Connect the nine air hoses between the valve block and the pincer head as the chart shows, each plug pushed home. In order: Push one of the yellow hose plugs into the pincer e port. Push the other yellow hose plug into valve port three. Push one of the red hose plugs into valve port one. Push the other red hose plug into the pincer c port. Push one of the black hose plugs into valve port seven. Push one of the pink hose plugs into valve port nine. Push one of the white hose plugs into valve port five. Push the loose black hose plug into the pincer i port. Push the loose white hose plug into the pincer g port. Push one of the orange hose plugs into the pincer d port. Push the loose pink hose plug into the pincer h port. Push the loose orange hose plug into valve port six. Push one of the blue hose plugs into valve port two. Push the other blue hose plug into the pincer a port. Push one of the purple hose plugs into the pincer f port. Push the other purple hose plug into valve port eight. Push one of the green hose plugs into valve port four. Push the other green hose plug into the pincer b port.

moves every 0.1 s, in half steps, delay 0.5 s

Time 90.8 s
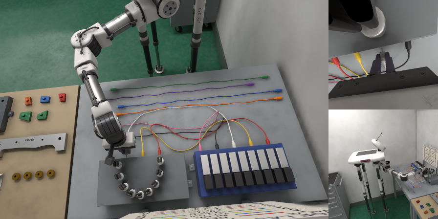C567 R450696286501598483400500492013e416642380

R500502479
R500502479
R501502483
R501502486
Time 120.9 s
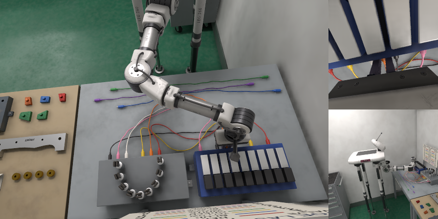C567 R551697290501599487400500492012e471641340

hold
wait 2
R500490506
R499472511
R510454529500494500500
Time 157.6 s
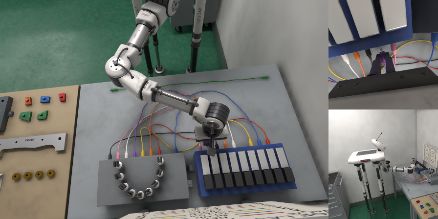C567 R533696293501599486400500492012e454640346

R505502482
R504500483
R504500483
R504500480
R502500479
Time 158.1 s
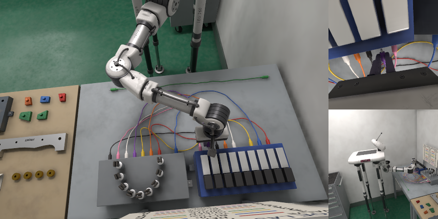C567 R534696292501599486400500492012e455640345

R504500478
R504500483
hold
R503500494
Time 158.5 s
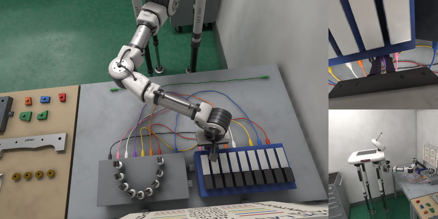C567 R534697289501599487400499492012e457641344

R503500500
R503500503
hold
hold
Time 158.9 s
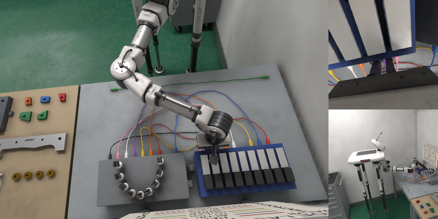C567 R534697288500599488400499492013e458641344

R504500502500500500514
R504500502500500500509
hold
R503500503500498497500
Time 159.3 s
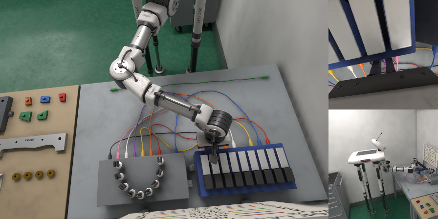C567 R534697288501599486400499492012e457641344

R500496503
R498482507
R503462519500498500500
R516446542500490500500
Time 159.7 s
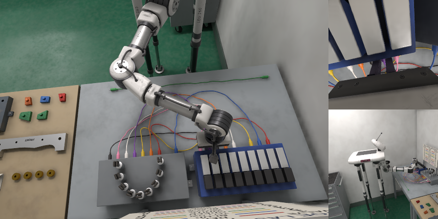C567 R534697288500599486400499492018e458641344

R534442564500480500500e497468500
R557462581500468500500
R576488590501460501500
R586502592501454501500
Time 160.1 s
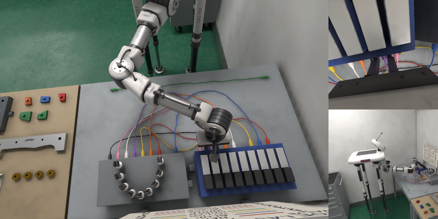C567 R535694289502599486400500491021e457641344

R586504592500450500500e545500484
R585502593500448500500e548498484
R583502592500446500500e557498483
R585504591501444499500e562504485
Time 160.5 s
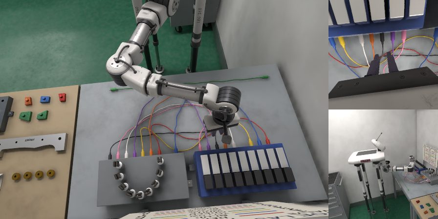C567 R543685303504599486403500474021e457636344

R586502592501442499500e570502485
R586502592500442500500e577500487
R585502593500444500500e583502490
R585500591500446500500e587504494
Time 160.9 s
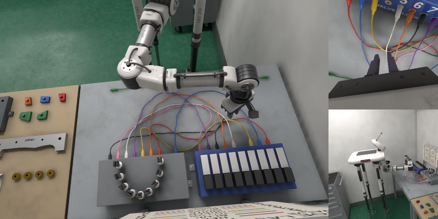C567 R561685323508599488419499441021e466636341

R585502591501446499500e591502499
R585506591501450499500
R583510589500454500500
R573520580500462500500
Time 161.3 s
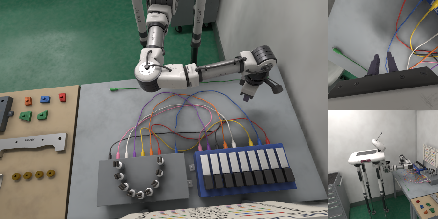C567 R580686342512599492451499413021e481636338

R560532567500470500500
R542534546501480499500e549510512
R527528530501490499500e529506509
R513516515e515508505
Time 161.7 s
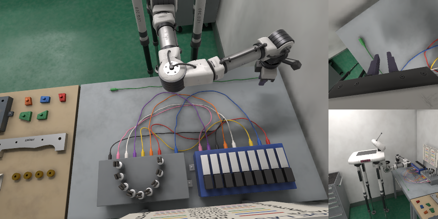C567 R597687361514599498486500401021e500637337

R507508507
R501502501500500500500
R500500500
hold
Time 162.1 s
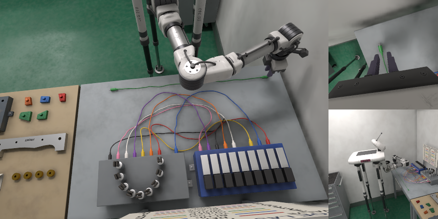C567 R609693374514599501506500400021e516639340

hold
R500514500
R500528500
R500538500
R500542500
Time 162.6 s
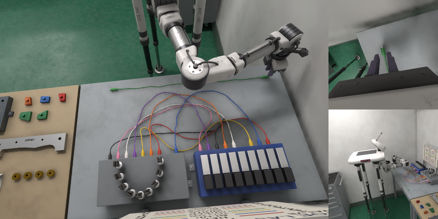C567 R610694375514599501507500400021e518640341

R500540500
R500534500
R500522500
R500510500
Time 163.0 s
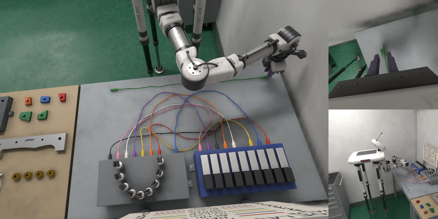C567 R610698375514599501507500400021e518642341

R500506500
hold
R500506500500500500478
hold
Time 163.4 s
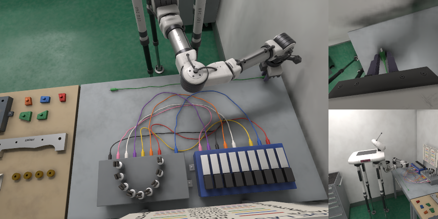C567 R610706375514599501507500400021e518647341

hold
hold
hold
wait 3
R499486496500502500500
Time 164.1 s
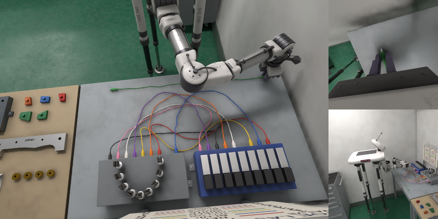C567 R610706375514599501507500400013e518647341

R496464490500506500500
R484434474500520500500
R471424456500536500500e464460487
R455442433500548500500e446466485
R443470414500554500500e430484485
R437490406501556501500e424496488
R439498406500558500500e431498492
